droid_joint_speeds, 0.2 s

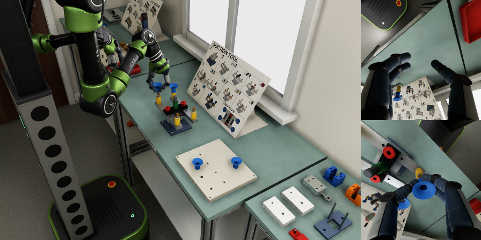R joints -31 -9 120 -36 -103 -110, 380 -97 171, -6 7 -100, -64 77 9, 8, tips 0 -12 145, 12 10 145, -12 17 147. L joints -36 -34 137 -46 -83 -97, 318 165 188, 26 -6 -96, 68 72 14, 42, tips 0 30 145, 12 -29 146, -12 -29 146. Torso joints 763. Base. Camera -213 -1152 970, 43 64 -63, 83 -56 -1

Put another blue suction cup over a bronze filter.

[0.02, -0.12, 0.08, 0.00, 0.17, 0.09, 1.00, 0.000, 0.000, 0.000, 0.000, 0.000, 0.000, 0.000, 0.000, 0.000, 0.00, 0.00, 0.00, 0.00, 0.00, 0.00, 0.67, 0.000, 0.000, 0.000, 0.000, 0.000, 0.000, 0.000, 0.000, 0.000, 0.000, 0.000, 0.000, 0.00]
